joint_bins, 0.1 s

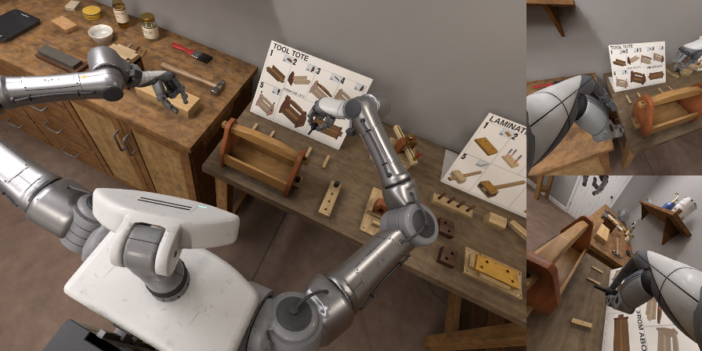R joints 74 46 -49 84 102 -64 -32, 738 -78 1061, 11 16 -98, 17 97 18, 4, tips 16 36 134, 17 65 135, 7 48 70, -11 46 62. L joints 49 108 -42 132 103 -35 55, 535 329 1119, -1 -56 -83, -100 1 0, 18, tips 15 -27 134, 17 -75 136, 7 -47 80, -11 -44 71. Torso joints 689. Base. Camera -10 -150 1815, 52 16 -84, 43 -90 10

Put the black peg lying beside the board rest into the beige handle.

123 133 133 139 128 133 120 0 128 128 128 128 128 128 128 128 128 128 128 128 128 128 128 128 128 128 128 44 128 128 128 128 128 128 128 128 128 128 128 128 128 128 128 128
